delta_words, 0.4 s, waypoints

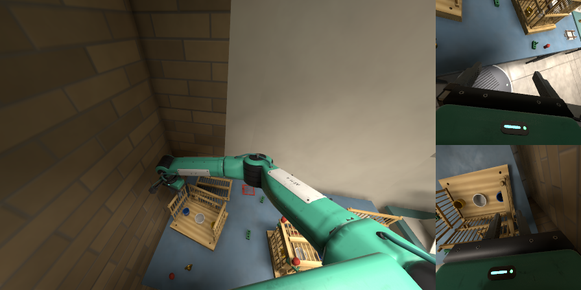R -213 672 411, 1 100 0, -91 1 42, 32. L -25 724 -28, 60 69 41, 75 -32 -57, 110. Base. Head -10 40. Camera 892, 0 65 76, 100 0 0

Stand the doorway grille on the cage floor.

R right 60 up 21 near 2 ccw 5 L right 1 tipaway 0 B500500500
